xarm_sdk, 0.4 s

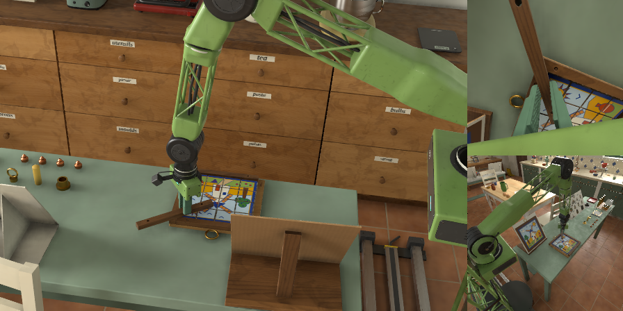R 815 13 47, 1 0 -100, 68 -74 1, 18. Base. Camera 410 1330 1262, 16 -79 -59, -97 -24 5
arm.set_servo_cartesian([815.4, 13.0, 46.7, 179.7, -0.2, 42.7])
arm.set_gripper_position(150)
base.move(0.0, 0.0, 0.0)

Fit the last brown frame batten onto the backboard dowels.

arm.set_servo_cartesian([756.5, -37.2, 48.0, 180.0, -0.1, 59.3])
arm.set_gripper_position(77)
